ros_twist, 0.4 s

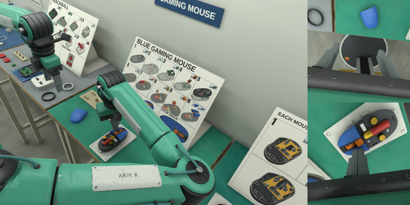R 478 -177 850, 0 0 -100, -87 50 0, 0. L 420 53 982, 0 0 -100, -20 -98 0, 77. Camera 75 -563 1478, 65 37 -67, 55 -83 7

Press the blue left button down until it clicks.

right_twist: {linear: {x: -0.001, y: -0.005, z: 0.030}, angular: {x: 0.00, y: 0.00, z: 0.04}}
right_gripper: {position: 0.009}
left_twist: {linear: {x: 0.000, y: 0.000, z: 0.000}, angular: {x: 0.00, y: 0.00, z: 0.00}}
left_gripper: {position: 0.077}
